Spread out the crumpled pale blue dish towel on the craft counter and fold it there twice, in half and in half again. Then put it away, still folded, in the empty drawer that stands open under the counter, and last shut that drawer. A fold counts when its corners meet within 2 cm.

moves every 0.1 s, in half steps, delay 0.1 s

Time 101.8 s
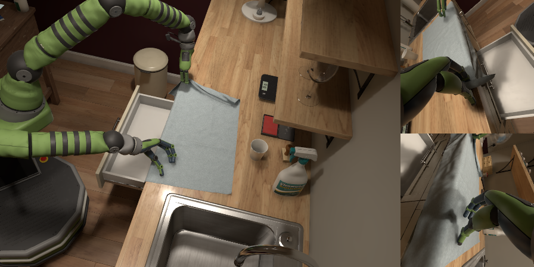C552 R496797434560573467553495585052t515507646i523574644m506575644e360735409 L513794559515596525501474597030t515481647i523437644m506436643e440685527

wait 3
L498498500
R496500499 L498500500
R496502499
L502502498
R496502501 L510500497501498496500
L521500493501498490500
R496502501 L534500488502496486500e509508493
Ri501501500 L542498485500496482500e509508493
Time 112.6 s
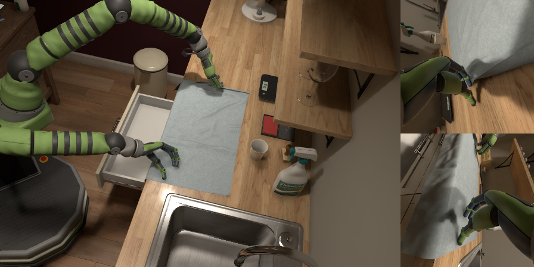C552 R499797430561570462558494581052t515507646i523574644m506575644e361736412 L549795557554581523479486597030t515481647i523436643m506436643e444695534

L413498531498508512500
L413496531496508512500
L416498529496508514500
L416496529498508512500
L420498528498508512500
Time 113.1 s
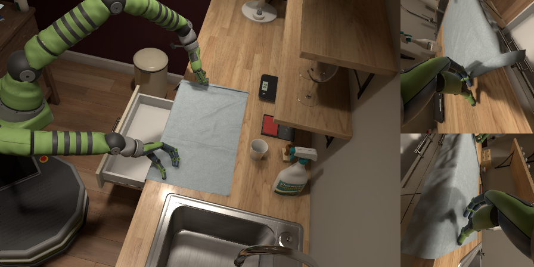C552 R499797430561570462558494581052t515507646i523574644m506575644e361736412 L533795563549585519486486598030t515481647i523436643m506436643e438688537

L420498528499506510500
L422498526499506508500
L424498524499504506500
L428500525499504504500
L432502525
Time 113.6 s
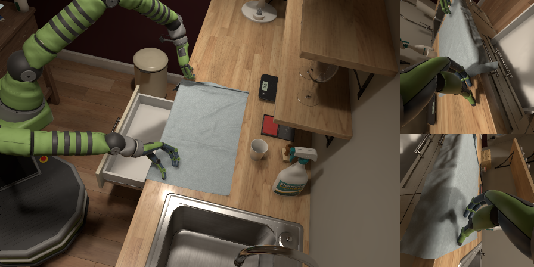C552 R499797430561570462558494581052t515507646i523574644m506575644e361736412 L517795568544588517491486599030t515481647i523436643m506436643e434683539

L442506531500502502500
L453506538
L466504544
L477496550
L488474545
